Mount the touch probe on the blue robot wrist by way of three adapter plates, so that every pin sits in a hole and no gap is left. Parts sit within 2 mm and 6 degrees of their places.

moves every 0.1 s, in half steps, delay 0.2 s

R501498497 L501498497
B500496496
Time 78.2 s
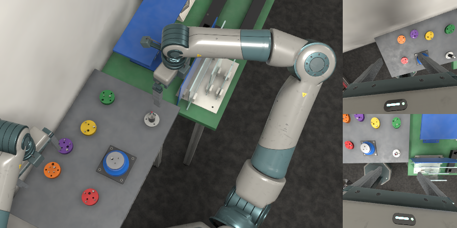C568 R512769377500600500556500583128e596703366 L417778317500600500557500582128e407743238

B500485486
B499470473
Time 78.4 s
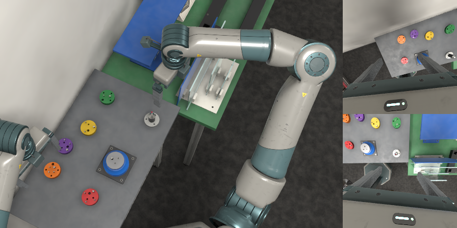C568 R512769377500600500556500583128e596703366 L417778317500600500557500582128e407743238

R509502507 B499457461
B498449453
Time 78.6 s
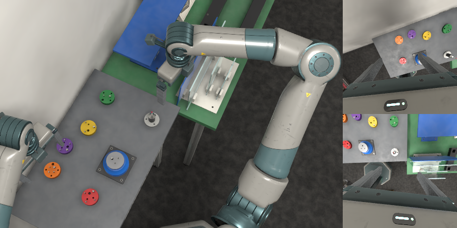C568 R517768380501600501559499581128e600703367 L421779322500600500559499581128e408743243

B497445450
B497447451
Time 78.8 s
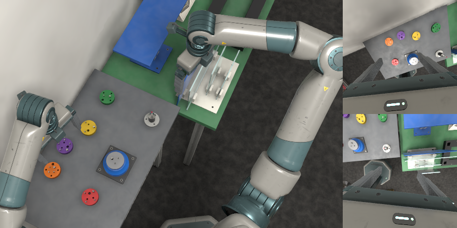C568 R533768391501600501564499577128e613703371 L434779339500600500564500577128e415743258

B498454457
L493498488 B499465466
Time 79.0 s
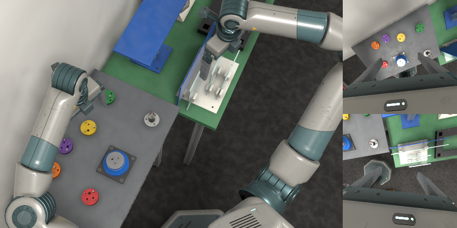C568 R554769402500600500569500572128e631703375 L451779358500600499570501572128e425743278

B499478479
B500492491
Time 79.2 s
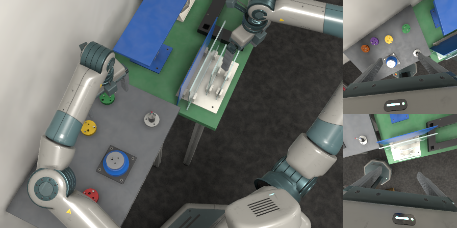C568 R571769409500600500574500568128e647703378 L465778371499600499574501567128e435743294

hold
hold
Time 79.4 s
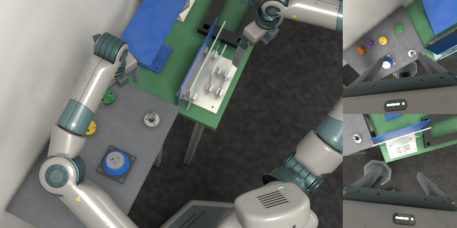C568 R578769411500600500575500566128e655702378 L471779376499600499576501565128e440743302

hold
hold
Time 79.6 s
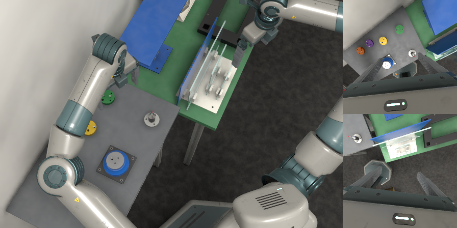C568 R576768410500600500575500566128e655702378 L469779375500600500576500565128e440743302

hold
hold
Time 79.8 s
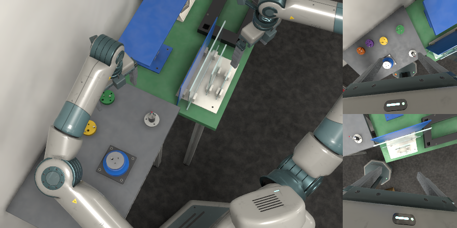C568 R576768410500600500575500566128e655703378 L469779375500600500576500565128e440743302

hold
hold
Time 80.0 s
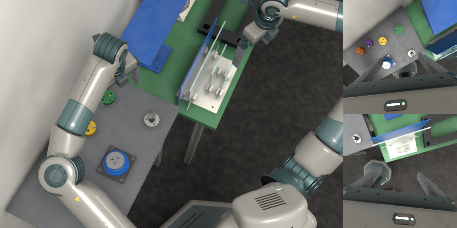C568 R577769411500600500575500566128e656703378 L471779376499600500576501565128e440743303

hold
hold
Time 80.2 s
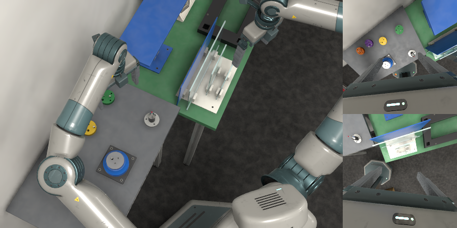C568 R577769410500600500575500566128e655703378 L470779376500600500576500565128e440743303

hold
hold
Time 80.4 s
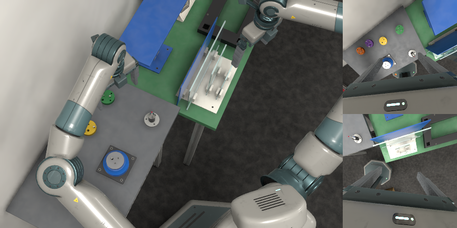C568 R576769410500600500575500566128e655703378 L470779375500600500576500565128e440743303

L496504486500498500460
L492512475500496500460e483498479
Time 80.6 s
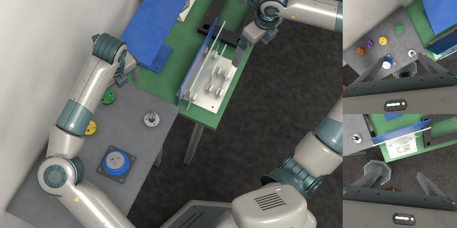C568 R577769410500600500575500566128e655703378 L470779376500600500576500565128e440743303

L485530452500490500460e462486451
L475546428500486500485e445470421
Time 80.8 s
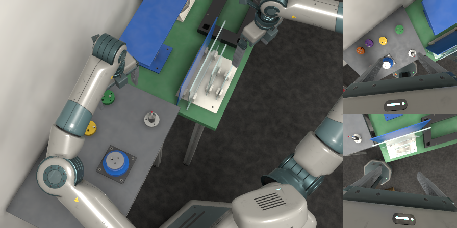C568 R577769410500600500575500566128e655703378 L470779375500600500576501565126e440743302

L468562403500480500500e430478399
L463572385499478498500e424502389
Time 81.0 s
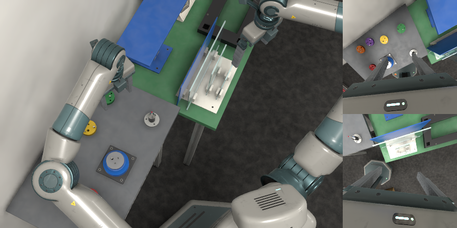C568 R577769410500600500575500566128e655703378 L469782372499600500574501568080e437742299

L461580375501476497500
L460582373499476498500
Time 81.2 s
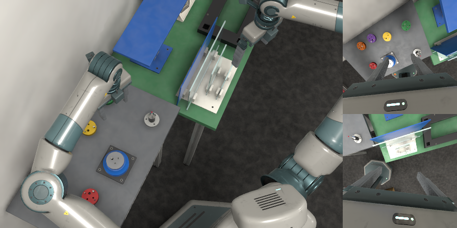C568 R577769410500600500575500566128e655703378 L466787364499600500570501572080e432740292

L460580373499474498500
L462580373499474498500
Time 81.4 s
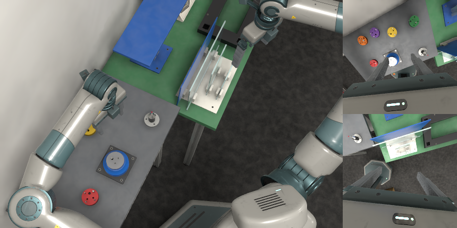C568 R577769410500600500575500566128e655703378 L463794354499600500565500576080e426741282

L460580373499474498500
L457580375499476498500
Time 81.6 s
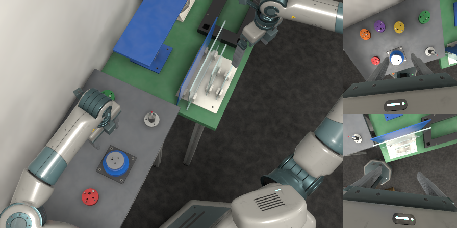C568 R576769410500600500575500566128e655703378 L459800344499600500559500581080e420745273

L456584378497476499500e463548379
L457586381498476501500
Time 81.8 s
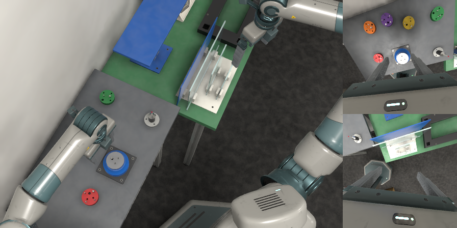C568 R577769410500600500575500566128e655703378 L456807334499600501553500585080e415749263

L461588384498476501500
L462586392500478500500
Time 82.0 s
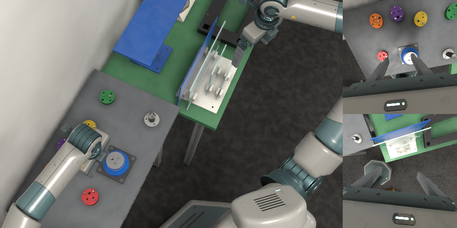C568 R576769410500600500575500566128e655703378 L452814325500600500547500588080e412753253

L468578407500480500500
L476566428500484500500
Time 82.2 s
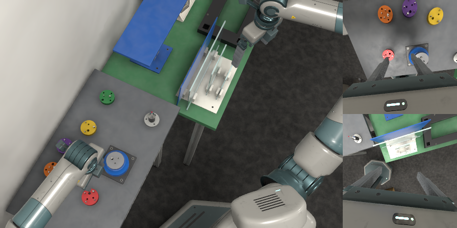C568 R576769410500600500575500566128e655703378 L449821315499600500541500591080e410757243

L487548453498488501500
L494530474
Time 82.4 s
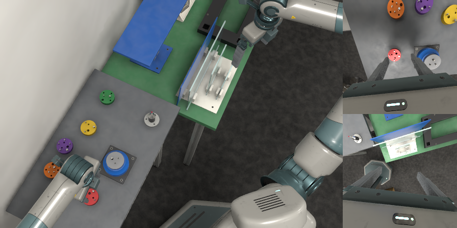C568 R576769410500600500575500566128e655703378 L447828308499600501536500593080e409762233

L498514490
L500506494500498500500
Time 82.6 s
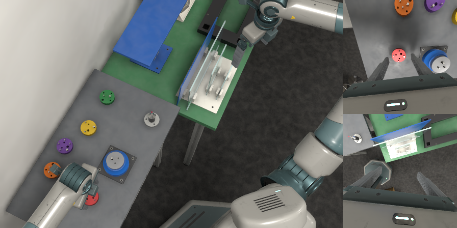C568 R576769410500600500575500566128e655703378 L445832304499600500533500594080e408764228

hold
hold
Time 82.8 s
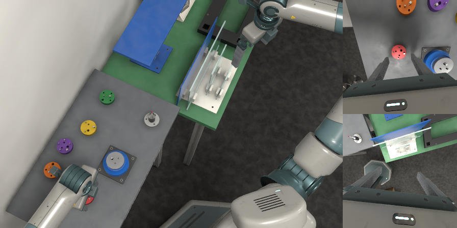C568 R576769410500600500575500566128e655703378 L445833304499600500532500595080e408765227

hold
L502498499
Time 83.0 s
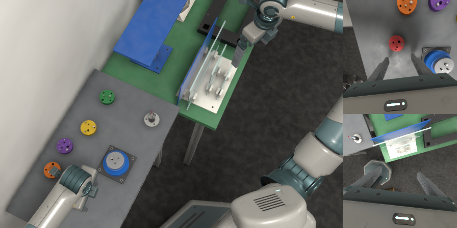C568 R576769410500600500575500566128e655703378 L445833304499600500532500595080e409765227

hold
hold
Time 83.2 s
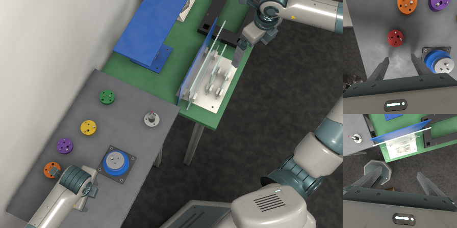C568 R576769410500600500575500566128e655703378 L445833304499600500532500595080e409765227

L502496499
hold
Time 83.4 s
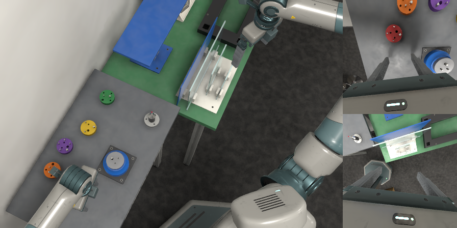C568 R576769410500600500575500566128e655703378 L445833304499600500532500595080e409765227

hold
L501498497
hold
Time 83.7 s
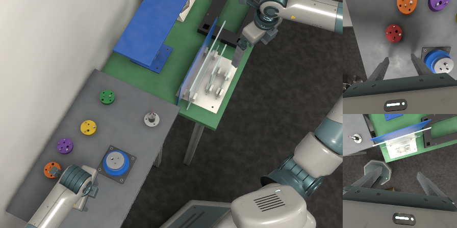C568 R576769410500600500575500566128e655703378 L445833304499600500532500595080e409765227

hold
L489498500
L473498503
L446498510
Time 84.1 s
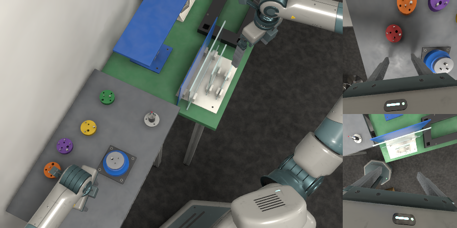C568 R576769410500600500575500566128e655703378 L445833304499600500532500595080e409765227

L424500514
L409504516e501500491
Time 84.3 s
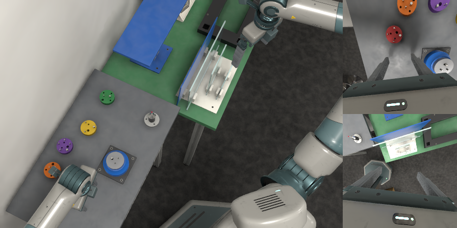C568 R576769410500600500575500566128e655703378 L444833304499600500532500595080e409765226

L409510516500500500500e500500489
L430524509
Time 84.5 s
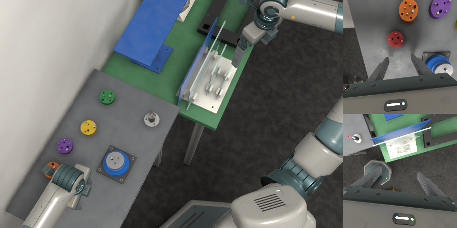C568 R576769410500600500575500566128e655703378 L438833305500600500532500595080e409766225

L457538505
L479536502
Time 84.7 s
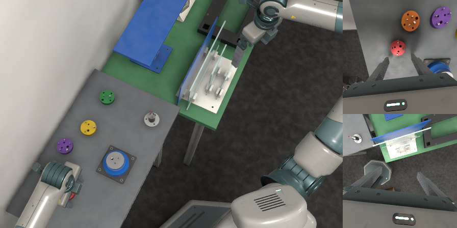C568 R576768410500600500575500566128e655702379 L431833307500600500532500595080e409766224

L492526501
L498514501
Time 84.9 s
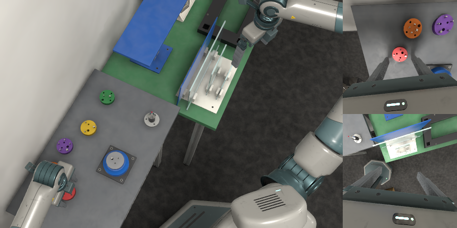C568 R576769410500600500575500566128e655703379 L426836307500600499532500595080e409767224

hold
hold
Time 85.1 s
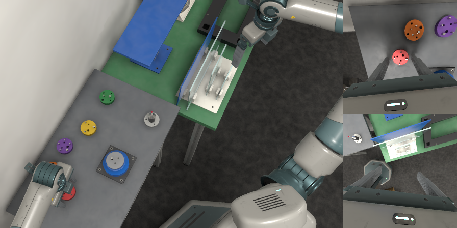C568 R576769410500600500575500566128e655703379 L425839308500600500532500595080e409768224

L501498497500500500466
hold
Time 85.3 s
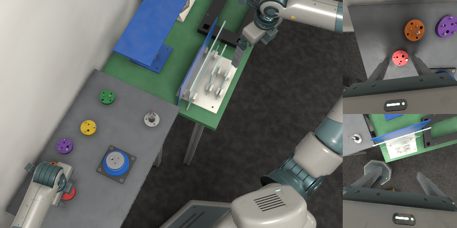C568 R576769410500600500575500566128e655703379 L425840308500600500532500595080e409768224

hold
hold
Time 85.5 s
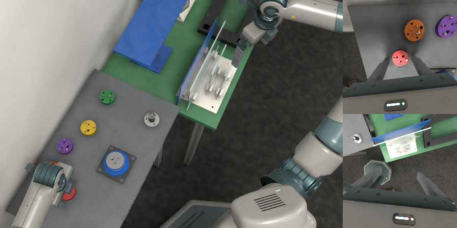C568 R576769410500600500575500566128e655703379 L425840308500600500532500595071e409768224

hold
hold
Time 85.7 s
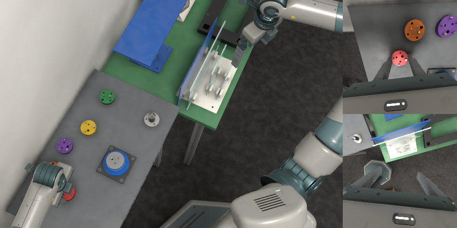C568 R576769410500600500575500566128e655703379 L425840308500600500532500595057e409768224

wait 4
L502486499500496500500
L505472502500488500500
L522450512500476500500
L544432523500462500500
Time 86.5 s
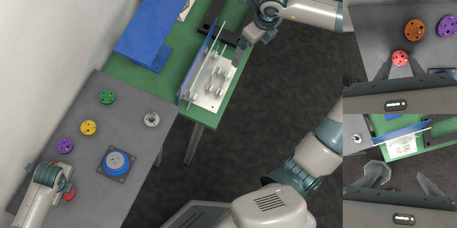C568 R576769410500600500575500566128e655703379 L425840308500600499532501595057e409768224

L570422538500452500500
L587422548500444500500e503458579
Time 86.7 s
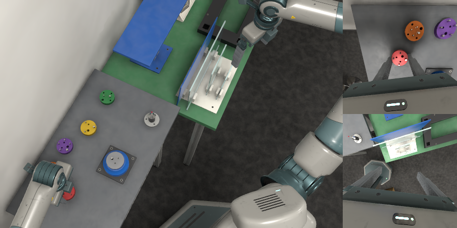C568 R576769410500600500575500566128e655703379 L426837308500600500527500596057e409767225

L603428559500442500500e507454595
L612436566500440500500e512454608
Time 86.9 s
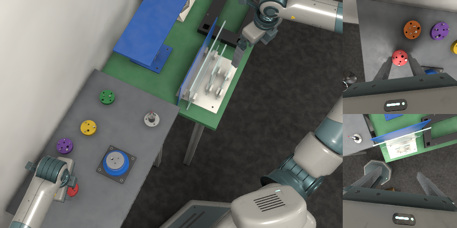C568 R576769410500600500575500566128e655703379 L430831311500600500514500599057e408764229

L615444567502440499500e519456613
L612452566502440499500
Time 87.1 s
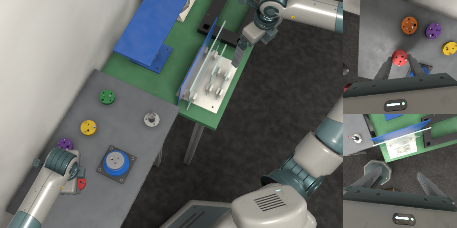C568 R576769410500600500575500566128e655703379 L438824316500600500498500600057e409761236

L605464560502444499500
L598480553502450499500
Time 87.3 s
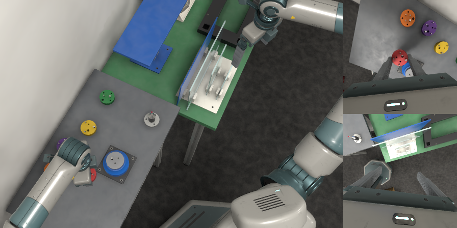C568 R576769410500600500575500566128e655703378 L447820322499600499481500598057e410757245

L576498542502458499500
L554514532502468499500
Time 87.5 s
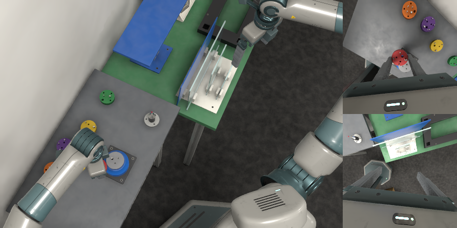C568 R576769410500600500575500566128e655703378 L456817327499600500465500594057e412754254

L529518518499478498500
L512516508
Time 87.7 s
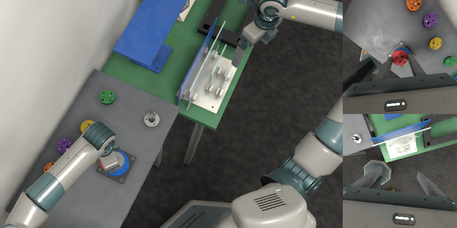C568 R577769410500600500575500566128e655703378 L463816331499600500453500588057e414752261

L503508501500494500500
hold
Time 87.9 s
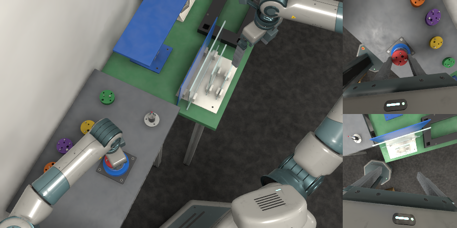C568 R577769410500600500575500566128e655703378 L466818333500600500447500585057e415753265

hold
hold
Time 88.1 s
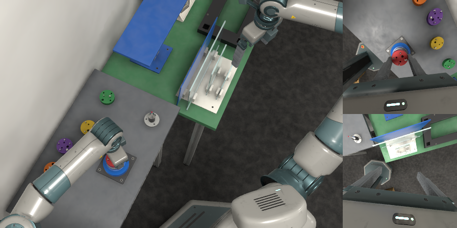C568 R576769410500600500575500566128e655703378 L467819334500600499445500584057e415753266

L501498497
hold
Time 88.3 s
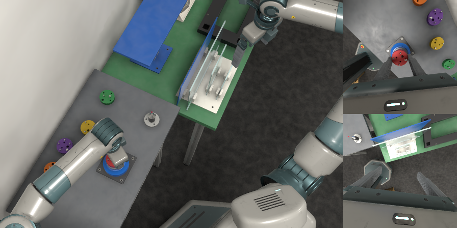C568 R577769410500600500575500566128e655703378 L467819334500600500445500583057e415753266

L499500498
L500506500502498499500
L499510503
L500514500
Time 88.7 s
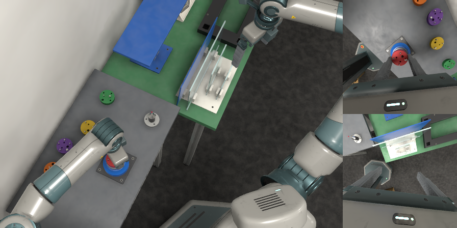C568 R577769410500600500575500566128e655703378 L467819334500600500445500583057e415753266

L500512500
L500510500
